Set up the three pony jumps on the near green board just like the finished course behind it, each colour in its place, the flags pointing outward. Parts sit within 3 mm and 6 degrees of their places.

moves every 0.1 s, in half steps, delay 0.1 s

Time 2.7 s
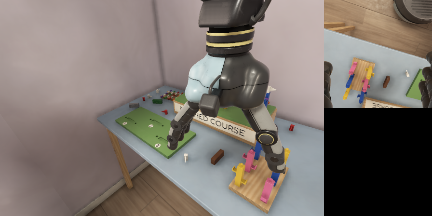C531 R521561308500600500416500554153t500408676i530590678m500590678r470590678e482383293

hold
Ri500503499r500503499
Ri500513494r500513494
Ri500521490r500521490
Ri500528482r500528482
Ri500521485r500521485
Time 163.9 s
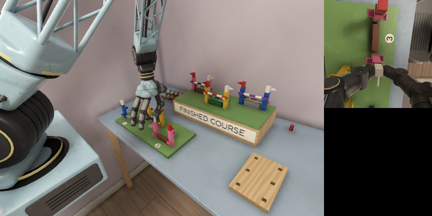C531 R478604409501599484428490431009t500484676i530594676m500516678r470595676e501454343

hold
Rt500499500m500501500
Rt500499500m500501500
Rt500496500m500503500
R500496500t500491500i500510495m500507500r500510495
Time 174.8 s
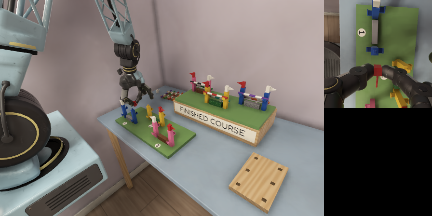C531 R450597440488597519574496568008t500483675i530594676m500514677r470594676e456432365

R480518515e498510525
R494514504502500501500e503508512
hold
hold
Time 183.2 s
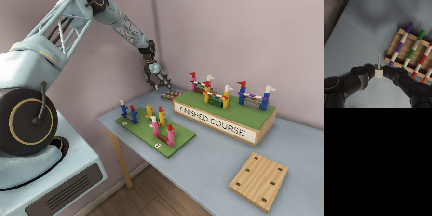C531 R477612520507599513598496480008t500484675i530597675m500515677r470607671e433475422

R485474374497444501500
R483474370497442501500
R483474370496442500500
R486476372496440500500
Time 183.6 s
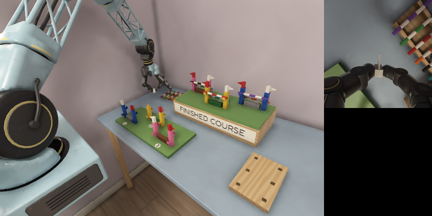C531 R474606493502599515597495522008t500484675i530595676m500515677r470607671e441454404

R485478374497442501500
R486478376497448501500
R486478383496456500500
R487484400495470502500
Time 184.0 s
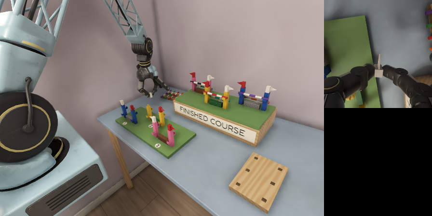C531 R470601465497599514580494559008t500484675i530595676m500515677r470607671e448441386

R490490419497484503500
R495498446
R496502470
R499504488
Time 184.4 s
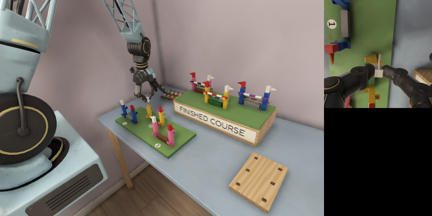C531 R468599450495599513573495568008t500484675i530595676m500515677r470607671e449437378

hold
hold
hold
hold
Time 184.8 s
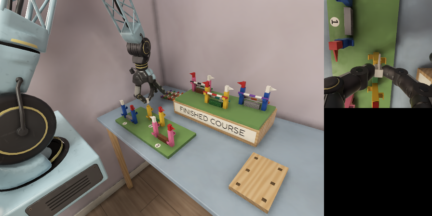C531 R468600449495599512573496568008t500484675i530595676m500515677r470607671e449437378

R501504498501498498500
R499508497502496495500
R499508497502496496500
R501508498501498498500
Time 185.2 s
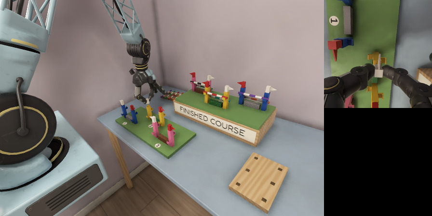C531 R468601449497599513572493569008t500484675i530595676m500515677r470607671e448437378

R503508499
R500508500
R500506500
R501506498
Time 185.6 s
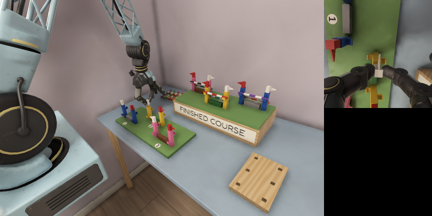C531 R468603449497599513572493570008t500484675i530595676m500515677r470607671e449438380

R501506498
R500506500
R500506500
R500506500
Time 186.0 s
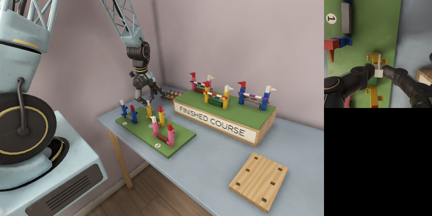C531 R468604449497599513572493570008t500484675i530595676m500515677r470607671e449438380

hold
R500502500
hold
hold
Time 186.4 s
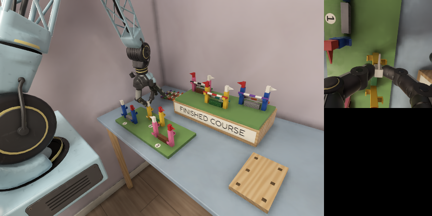C531 R468605449497599513572493570008t500484675i530595676m500515677r470607671e450439381

Rt500512495m500480491
Rt500505498m500491497r500501500
Rt500499500m500500501
Rm500501500
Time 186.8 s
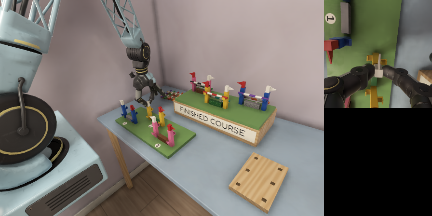C531 R468605449497599513572493569009t500484675i530595676m500516678r470607671e450439381

Rt500499500
Rt500499500m500500499r500499501
R500498500t500498500m500502499r500498502
R500492500t500493500i500507497m500506500r500504498
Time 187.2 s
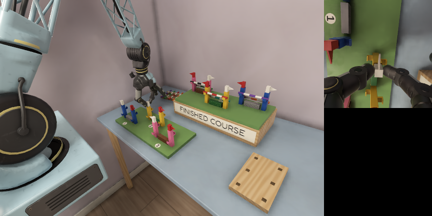C531 R468605449497599513572493569013t500482675i530595676m500518678r470607671e450439381

R500480500t500491500i500517491m500508500r500510493
R500468500t500499500i500529481m500499500r500518486
R503448503500498500500t500505499i500522484m500493498
R510434511500494500500t500501500i500514488m500499500
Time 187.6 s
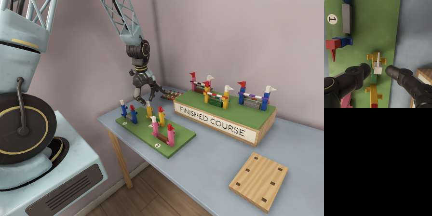C531 R468599449497599513571493570023t500476676i530616665m500522678r470618663e447435376

R527452534500484500500t500502501m500499501
R544484559498472499500t500502499i500504496m500497499r500501499
R559522580496450498500t500510496i500501499m500484494r500497502
R564540589497430497500t500501500i500505495m500499500r500501499
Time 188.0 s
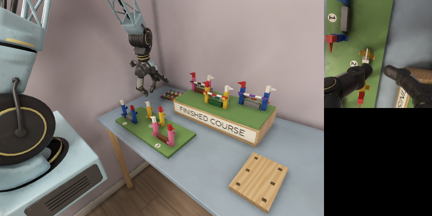C531 R475592458496599512559493581015t500480675i530619662m500518677r470624658e453439379

R567548591498422495500t500504499i500504496m500496499r500499501
R565550592498420495500t500496503i500506494m500508504r500502498
R562552593498418495500r500501499
R565552592501418494500t500497501
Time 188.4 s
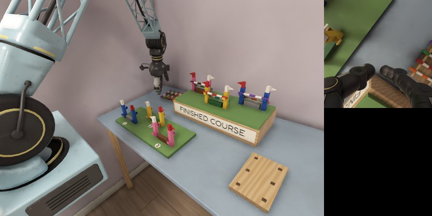C531 R489602478493600505503495600009t500482675i530618662m500515677r470623658e471458393

R564550589503420493500
R561548586505422493500t500499500
R560548583504428495500
R559548580504436495500
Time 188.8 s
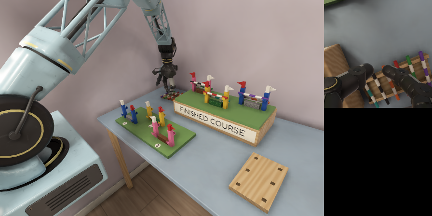C531 R502613497495600502446495584015t500480676i530619662m500518678r470625657e483481404

R550544570504452495500
R541538557504472495500
R529528539503488497500
R516520522
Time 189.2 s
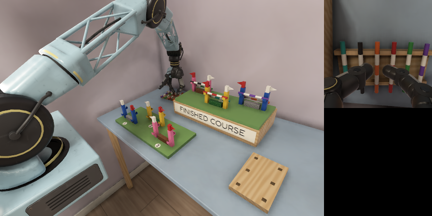C531 R513622511496600502423496563015t500480676i530619662m500518678r470625657e487500411

R504510511
R500504504501500498500
hold
hold
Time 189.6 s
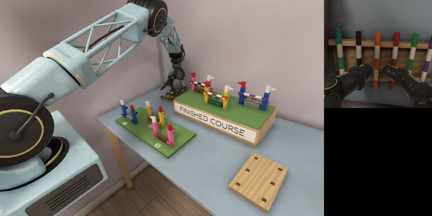C531 R514624513496600502422496563015t500480676i530619662m500518678r470625657e487502412

hold
R498506499
R500514500
R500520500501500498500
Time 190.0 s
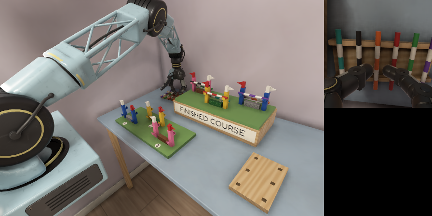C531 R514625513497600502422496563015t500480676i530619662m500518678r470625657e487503413

R500522500
R498522499
R501518498t500502500m500498500
R501512498t500505500m500495500
